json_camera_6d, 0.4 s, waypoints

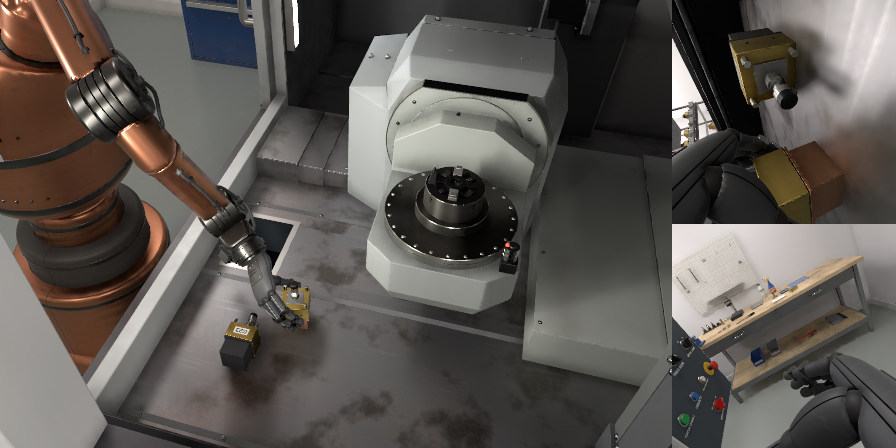R -791 -115 741, 69 67 -27, -72 60 -36, 81, tips 13 -10 103, 18 89 104, 3 90 105, -11 90 102. L -77 150 1102, 76 47 44, 3 -70 71, 81, tips 13 8 104, 18 -87 105, 4 -87 105, -11 -88 102. Camera 917, 0 -71 -70
{"right": {"position": [-0.791, -0.115, 0.741], "rotation": [0.073, -0.441, -0.894, -0.717, 0.600, -0.355], "gripper": 0.081, "thumb": [0.013, -0.010, 0.103], "index": [0.018, 0.089, 0.104], "middle": [0.003, 0.090, 0.105], "ring": [-0.011, 0.090, 0.102]}, "left": {"position": [-0.077, 0.150, 1.102], "rotation": [-0.644, 0.531, 0.551, 0.026, -0.705, 0.709], "gripper": 0.081, "thumb": [0.013, 0.008, 0.104], "index": [0.018, -0.087, 0.105], "middle": [0.004, -0.087, 0.105], "ring": [-0.011, -0.088, 0.102]}}

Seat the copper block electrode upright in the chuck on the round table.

{"right": {"position": [-0.791, -0.115, 0.741], "rotation": [0.073, -0.442, -0.894, -0.717, 0.600, -0.355], "gripper": 0.081, "thumb": [0.013, -0.010, 0.103], "index": [0.018, 0.089, 0.104], "middle": [0.003, 0.090, 0.105], "ring": [-0.011, 0.090, 0.102]}, "left": {"position": [-0.077, 0.150, 1.102], "rotation": [-0.644, 0.531, 0.551, 0.027, -0.704, 0.709], "gripper": 0.067, "thumb": [0.013, 0.000, 0.105], "index": [0.018, -0.079, 0.106], "middle": [0.004, -0.080, 0.105], "ring": [-0.011, -0.081, 0.102]}}
